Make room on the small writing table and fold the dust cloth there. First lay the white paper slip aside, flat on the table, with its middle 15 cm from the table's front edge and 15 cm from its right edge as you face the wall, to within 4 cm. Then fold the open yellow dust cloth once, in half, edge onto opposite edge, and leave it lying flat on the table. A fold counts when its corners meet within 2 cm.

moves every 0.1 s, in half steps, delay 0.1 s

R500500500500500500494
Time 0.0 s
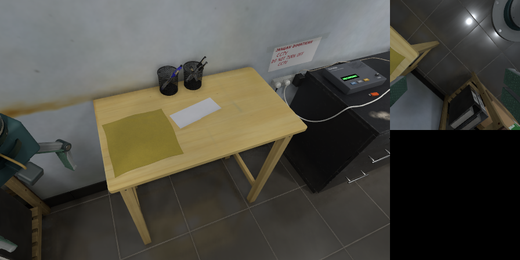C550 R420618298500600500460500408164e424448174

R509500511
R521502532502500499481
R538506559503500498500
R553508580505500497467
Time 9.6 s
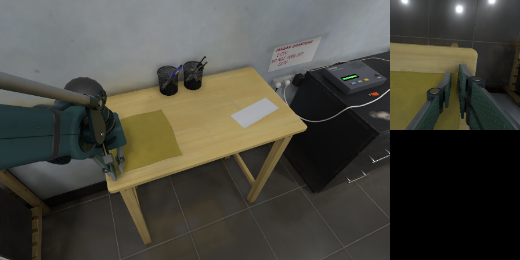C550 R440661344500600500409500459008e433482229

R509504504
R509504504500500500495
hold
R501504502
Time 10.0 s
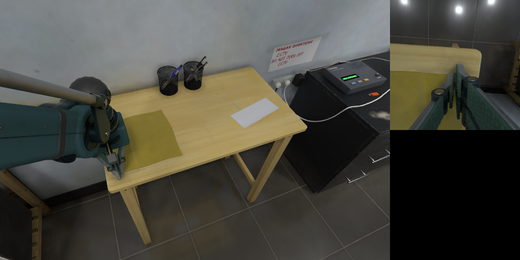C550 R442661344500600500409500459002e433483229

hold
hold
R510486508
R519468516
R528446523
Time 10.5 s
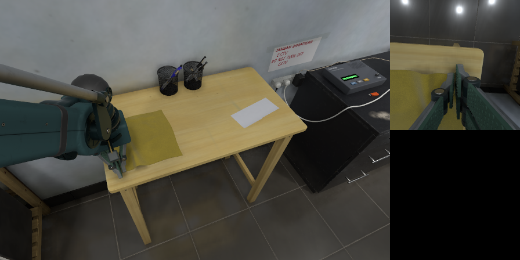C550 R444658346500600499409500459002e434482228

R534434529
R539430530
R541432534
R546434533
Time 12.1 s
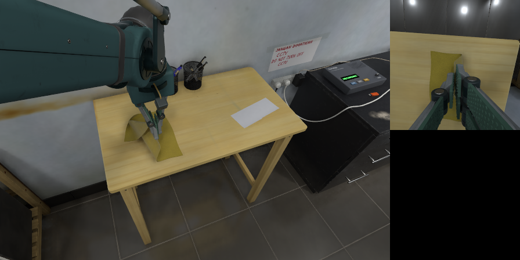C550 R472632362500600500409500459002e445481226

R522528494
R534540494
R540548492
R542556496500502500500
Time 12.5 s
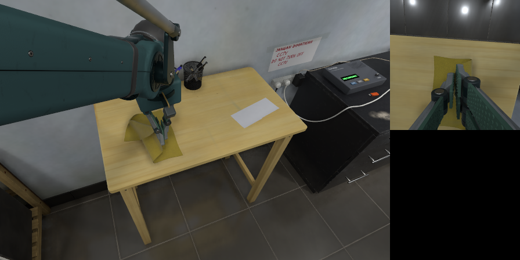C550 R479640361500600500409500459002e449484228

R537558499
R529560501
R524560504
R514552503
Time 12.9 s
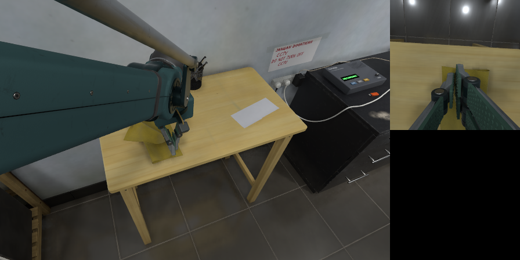C550 R486654361500600500408500460002e454492234

R505536501500502500500
R502518499
hold
hold
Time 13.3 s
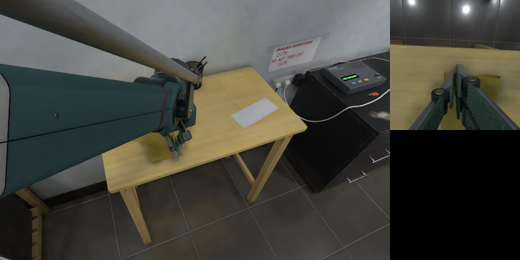C550 R486659361500600500408500461002e455495236

hold
R500500500500500500524
hold
hold
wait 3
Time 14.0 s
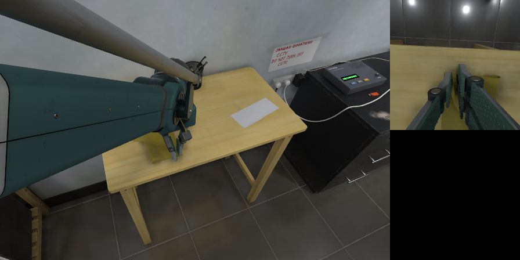C550 R486659361500600500408500461026e455495236

R501500502
R517500509
R534502514
R537504515
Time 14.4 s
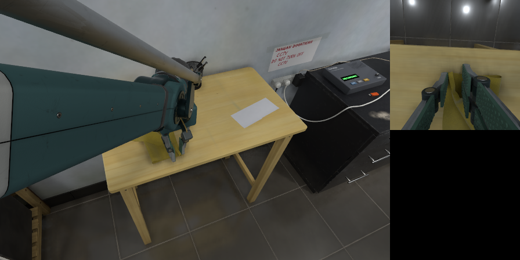C550 R489659363500600500408500461026e456496237

R529504513
R519506508
R508510502
hold
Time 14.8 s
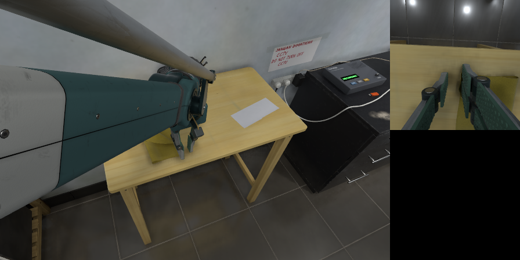C550 R494660365499600500408499461026e459499239

hold
hold
R500482500
R498456501499498498500
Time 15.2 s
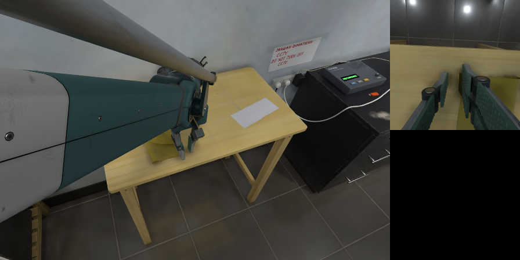C550 R495660365499600500408500461026e459498238

R483440503499490498500
R464440510500478500506
R433460517502462499500
R409488524502448499510
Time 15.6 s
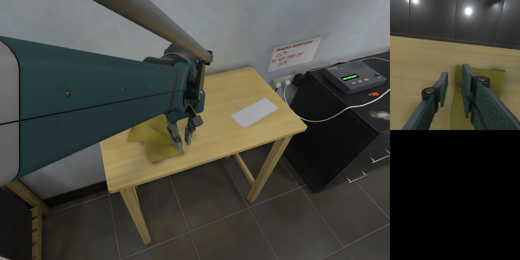C550 R489647366500600500414500450026e453492235

R395500528500440500500
R399500526500440500504
R397500527501440502500
R399500526501442502503
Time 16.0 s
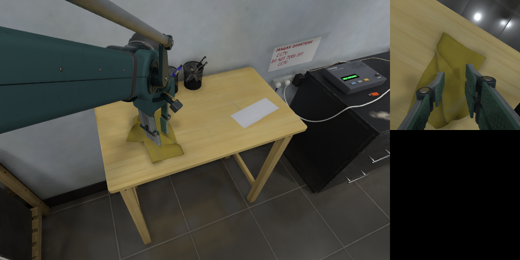C550 R466647372501600500445500417041e443493237

R401502525501444502500
R408504522501446502500
R438516517499462503500
R466526509499480503500
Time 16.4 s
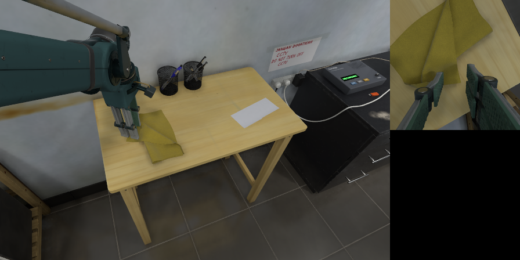C550 R445648378501600500484500401044e434496240

R488518503
hold
R503500501501500502500
hold
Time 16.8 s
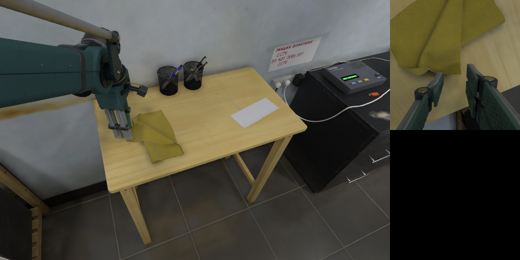C550 R443651378500600500490500401044e434497241

R502504499500500500485
R506524494500494500500
R511542491500488500483
R510546494500490500500
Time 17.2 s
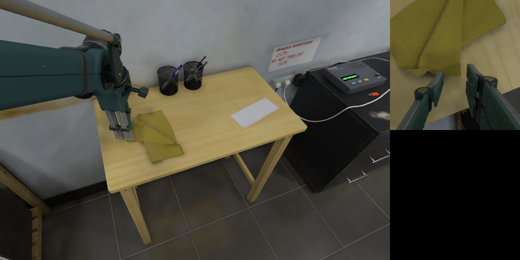C550 R444655377500600500494500400042e434499243

R505536497500494500482
R502520503
R500506507500500500493
R499504510
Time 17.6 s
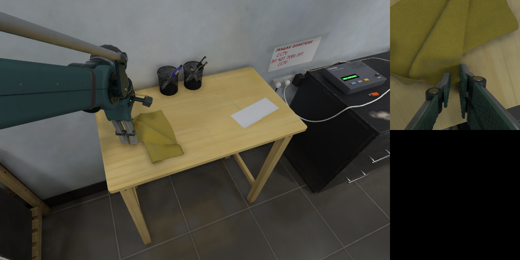C550 R445661377500600500498500400013e435501244

R501504509500500500495
R502506511500500500495
R502504511
R500504507
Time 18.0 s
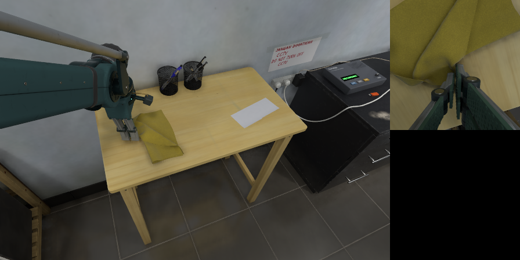C550 R445661379500600500498500400002e435503246

hold
hold
hold
hold
R501484506
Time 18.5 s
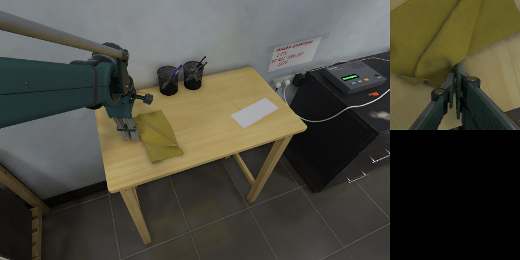C550 R445661380500600500498500400002e435503246

R505462513500504500500
R511440519500526500500
R520428525500548500500
R533428532500556500500
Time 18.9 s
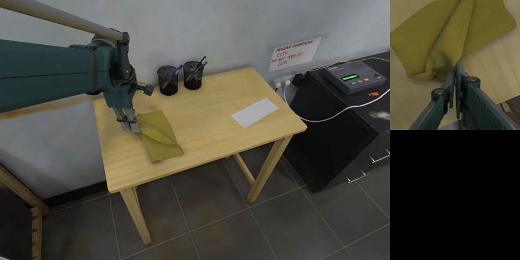C550 R447649384500600499478499402002e436501244

R544442539502560499500
R551472553502562499500
R551502565503562501500
R547528567503560501500
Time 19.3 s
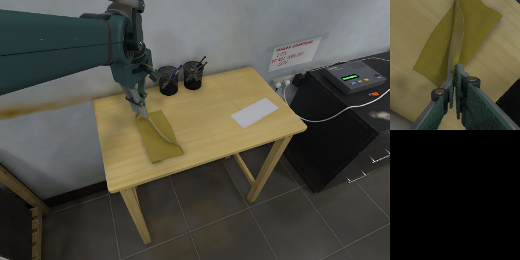C550 R458642396500600499436499423002e441508248

R543542563503558498500
R533558559503558498500
R524562551503552498500
R514556536503530498500
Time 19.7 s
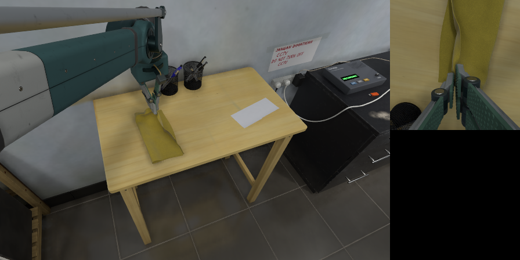C550 R465653408500600498410499457002e445528258

R506544522504510500500
R502522511
R500508504
R500500500
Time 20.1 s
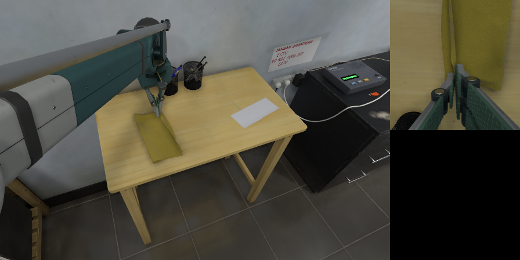C550 R466659411500600500408499461002e445534261

hold
R500500500500500500524
hold
hold
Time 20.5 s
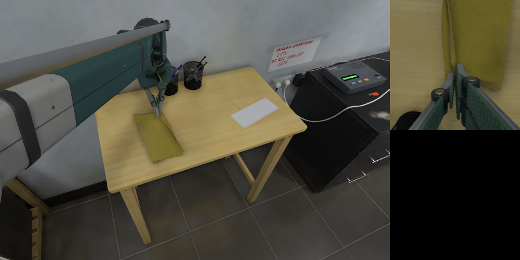C550 R466659411500600500408500461002e445533261

hold
hold
hold
hold
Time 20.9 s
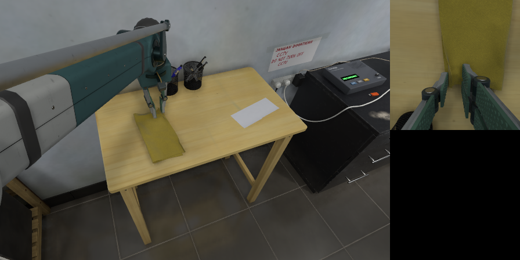C550 R466659411500600500408500461026e445533261

R512500504
R531500512
R537502515
R533506515
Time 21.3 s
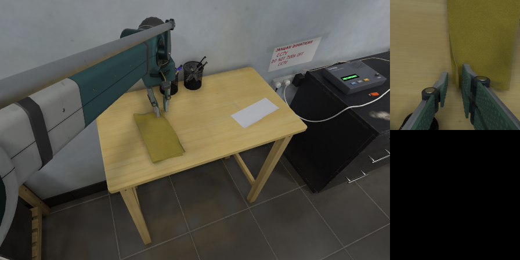C550 R471659413499600499408499461026e448538262

R522508510502500499500
R509510504
R501506502
R500504500
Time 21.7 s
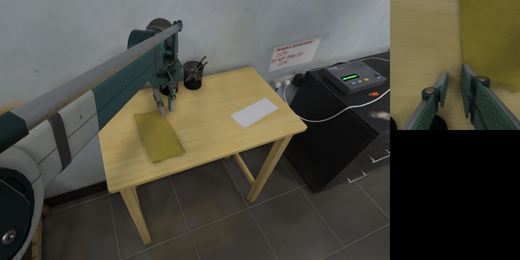C550 R474660415500600500408500461026e449541263

R500504500
hold
R500502500500500500503
R500486500
R500462500502500499514
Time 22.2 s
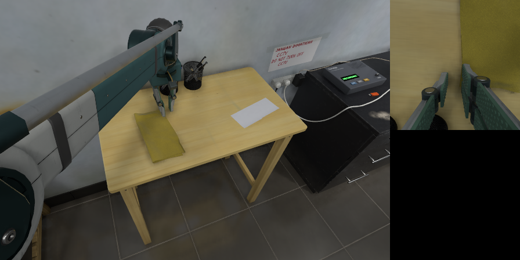C550 R474660415499600500408499461026e449540262

R500436493
R500422484500500500525
R499422463
R499432440500500500540
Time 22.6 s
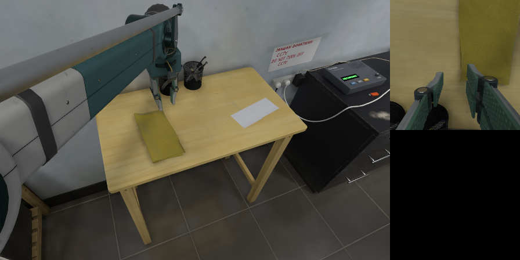C550 R474645412500600500408500461062e448527257

R500444423500500500529
R499454412497500499540
R500458407497500499528
R502460406496500500540
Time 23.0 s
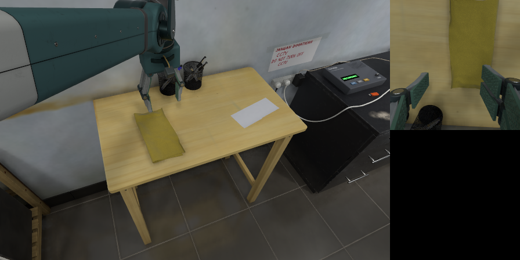C550 R474634394500600502408501461117e447501242

R502466406496500500527
R501470408496500500529
R501474420
R499484440
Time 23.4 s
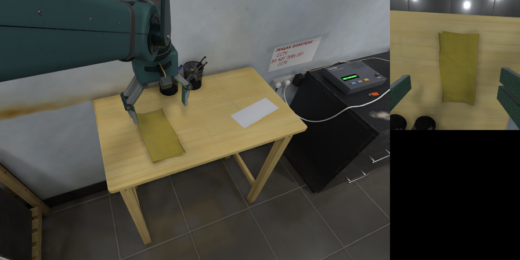C550 R474626373501600502408502461164e446483228

R499492463
hold
hold
hold
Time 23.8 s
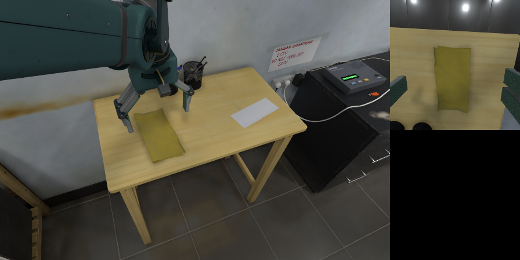C550 R474624367500600501408501461164e446481225

hold
hold
hold
hold
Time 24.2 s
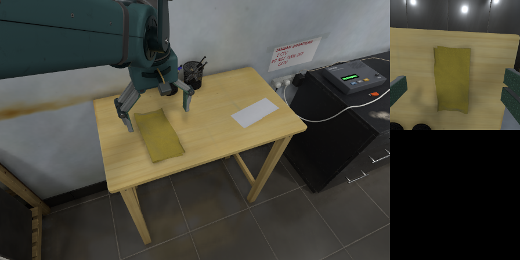C550 R474624367500600500408500461164e446481226

hold
hold
hold
hold
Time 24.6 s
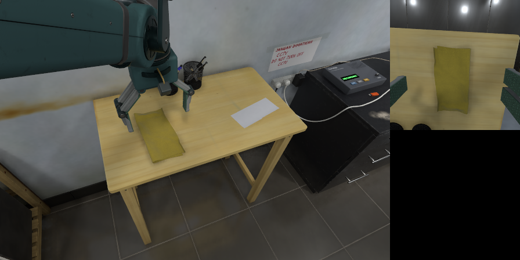C550 R474624367500600500408500461164e446481226

hold
hold
hold
hold
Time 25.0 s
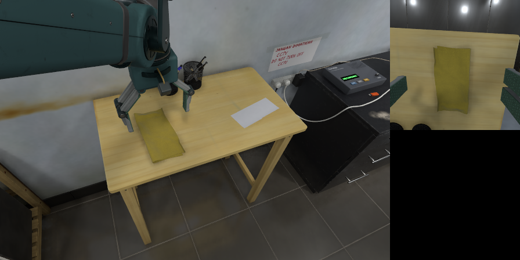C550 R474624367500600500408500461164e446481226

done
